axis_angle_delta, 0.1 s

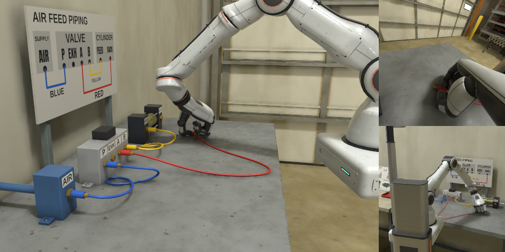R 539 -401 849, 12 -32 -94, -94 -34 -1, 0, tips 25 50 153, 27 80 155, 9 61 100, -14 57 90, -30 56 81. Camera 588 891 1232, -2 -97 -26, -100 2 1

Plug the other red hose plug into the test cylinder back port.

position: 0.0 0.1 0.8; gripper: 0.1; thumb: 0.2 1.4 -0.6; index: 0.2 -1.4 -0.6; middle: 0.0 0.0 -0.3; ring: 0.0 0.0 -0.4; little: 0.1 0.1 -0.3
